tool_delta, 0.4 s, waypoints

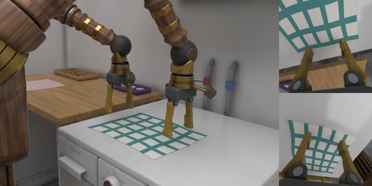R 119 276 714, 0 100 0, -73 0 -68, 80. L -62 276 896, -1 100 0, -73 -1 -69, 80. Camera 332, 1 24 97, 100 -3 0

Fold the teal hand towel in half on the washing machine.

R499498539500500499500 L500498539501501500500
